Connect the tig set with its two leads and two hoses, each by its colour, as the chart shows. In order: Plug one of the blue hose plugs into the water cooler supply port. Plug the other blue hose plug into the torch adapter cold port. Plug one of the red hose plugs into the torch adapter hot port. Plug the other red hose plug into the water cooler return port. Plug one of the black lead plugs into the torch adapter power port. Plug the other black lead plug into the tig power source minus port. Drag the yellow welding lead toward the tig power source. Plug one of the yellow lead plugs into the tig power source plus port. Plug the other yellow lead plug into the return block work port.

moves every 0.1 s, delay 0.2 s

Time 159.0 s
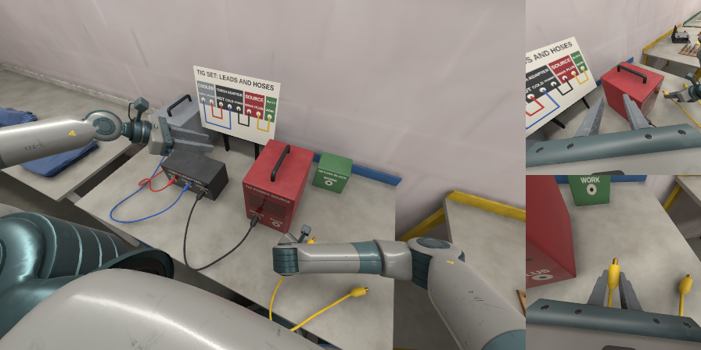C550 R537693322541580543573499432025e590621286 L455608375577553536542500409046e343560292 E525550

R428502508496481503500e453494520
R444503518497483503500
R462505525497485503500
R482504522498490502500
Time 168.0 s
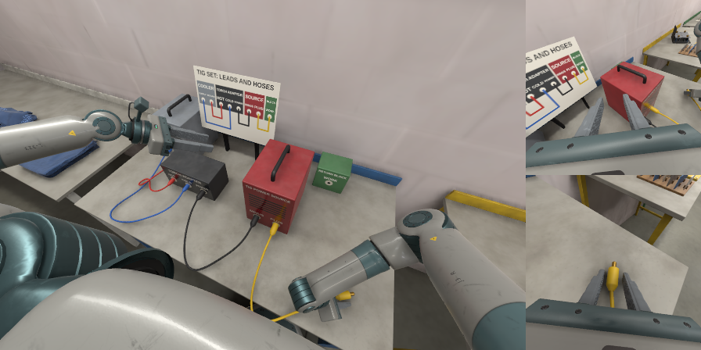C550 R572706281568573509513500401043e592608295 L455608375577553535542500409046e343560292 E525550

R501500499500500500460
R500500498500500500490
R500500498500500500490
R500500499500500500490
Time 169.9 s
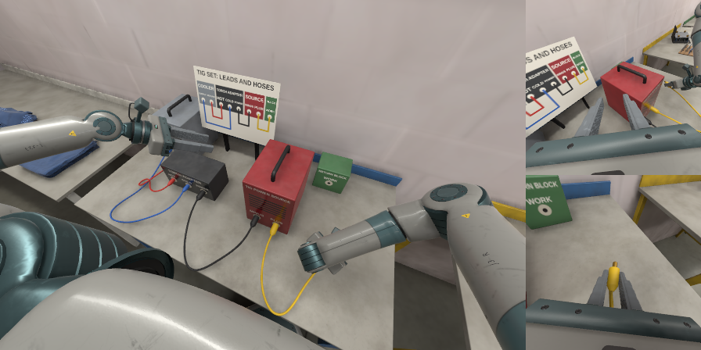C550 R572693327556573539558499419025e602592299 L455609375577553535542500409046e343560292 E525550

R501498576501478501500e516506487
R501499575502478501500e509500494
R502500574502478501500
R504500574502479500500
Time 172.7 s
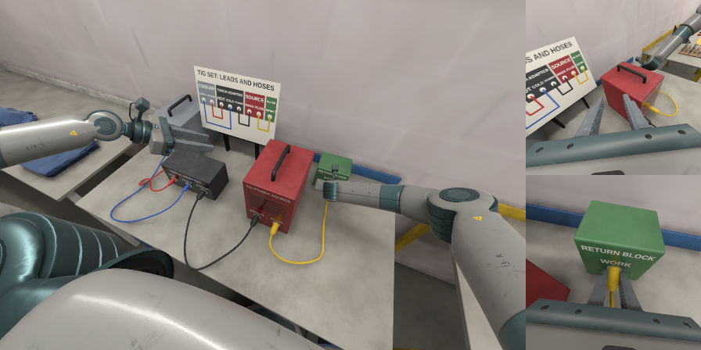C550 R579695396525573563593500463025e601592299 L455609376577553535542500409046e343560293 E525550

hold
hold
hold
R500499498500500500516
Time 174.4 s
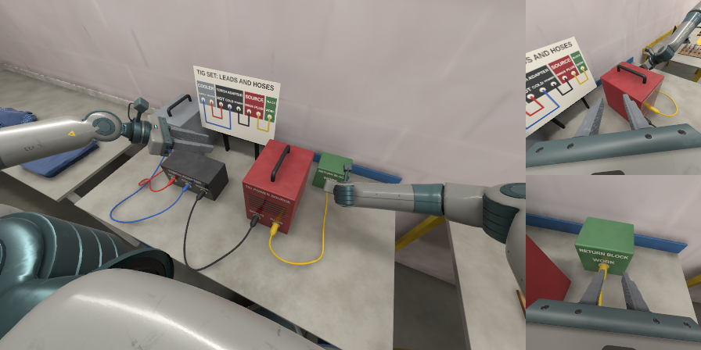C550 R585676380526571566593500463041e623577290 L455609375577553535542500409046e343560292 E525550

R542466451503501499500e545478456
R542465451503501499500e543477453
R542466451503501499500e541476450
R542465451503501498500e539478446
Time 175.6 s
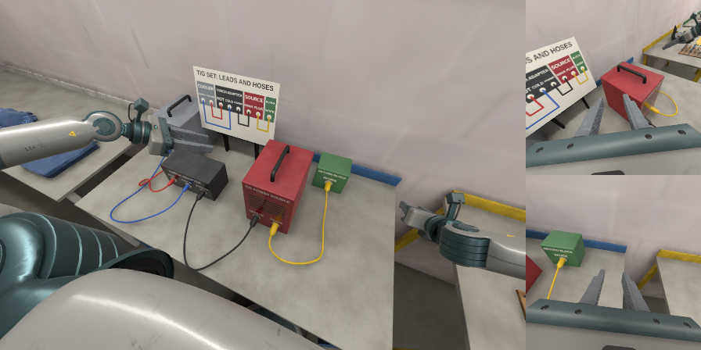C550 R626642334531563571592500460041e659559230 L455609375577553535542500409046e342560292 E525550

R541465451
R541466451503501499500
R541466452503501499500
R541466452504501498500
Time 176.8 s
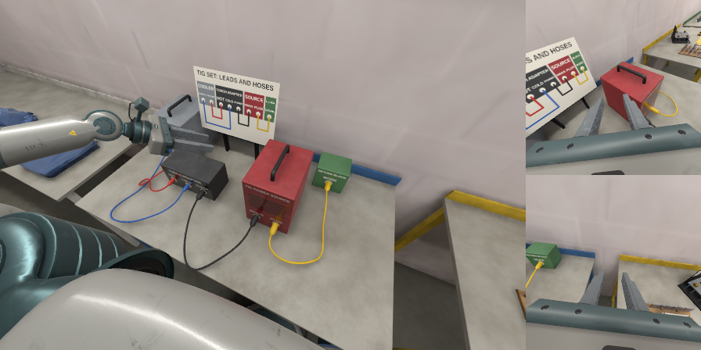C550 R665610289536554576591500458041e643559153 L455609376577553536542500409046e343560294 E525550

hold
R500499499
hold
hold
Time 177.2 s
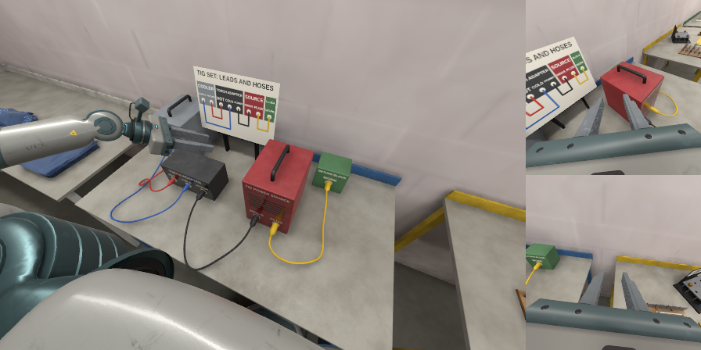C550 R666609287536554576590500457041e642559152 L455609376577553535542500409046e343560293 E525550

hold
hold
hold
hold
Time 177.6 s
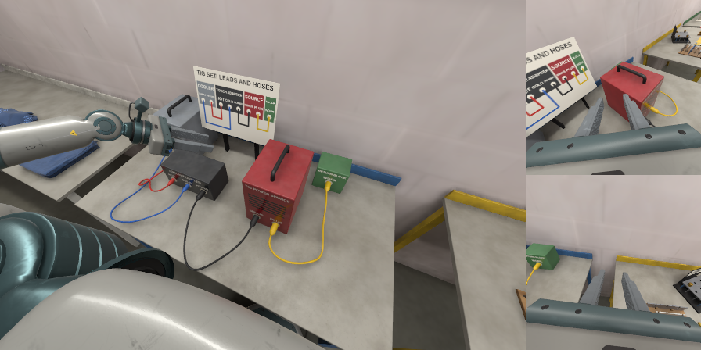C550 R666608287536554576590500457041e642559152 L455608376577553536542500409046e343560293 E525550

hold
hold
hold
hold
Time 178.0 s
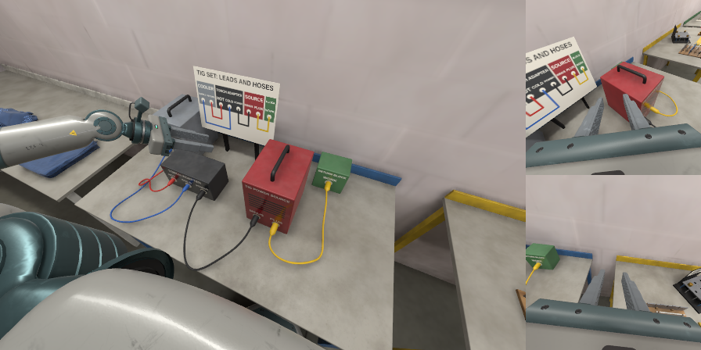C550 R666609287536554576590500457041e642559152 L455609376577553536542500409046e343560293 E525550

hold
hold
hold
hold
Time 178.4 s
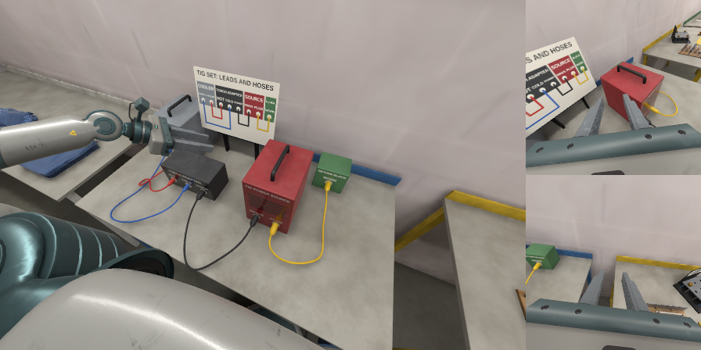C550 R666609287536554576590500457041e642559152 L455609376577553536542500409046e343560293 E525550

done
